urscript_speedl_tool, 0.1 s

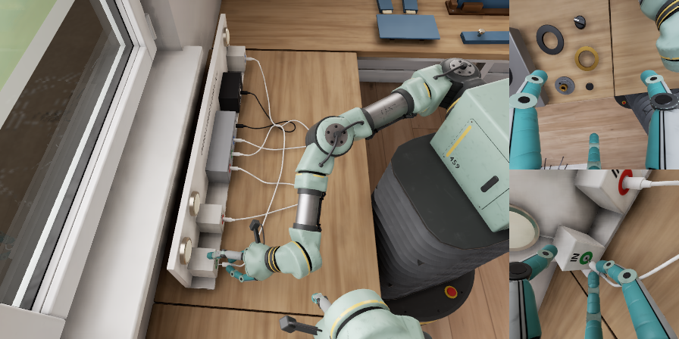R -103 914 251, -75 66 12, 65 76 -10, 45, tips 0 -68 146, 11 5 150, -10 5 149. L 115 700 45, 0 100 0, -29 0 96, 142, tips 0 82 147, 71 -41 147, -71 -41 147. Base. Camera 1690, -4 86 51, 100 4 0

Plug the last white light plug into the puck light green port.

speedl(in_tool([-0.001, -0.006, 0.009, 0.00, 0.00, 0.00]), a=5) # right
rq_move(201) # right
set_thumb([0.000, 0.000, 0.000]) # right
set_index([0.000, 0.000, 0.000]) # right
set_middle([0.000, 0.000, 0.000]) # right
speedl(in_tool([0.000, 0.000, 0.000, 0.00, 0.00, 0.00]), a=5) # left
rq_move(0) # left
set_thumb([0.000, 0.000, 0.000]) # left
set_index([0.000, 0.000, 0.000]) # left
set_middle([0.000, 0.000, 0.000]) # left
set_base([0.000, 0.000, 0.00])
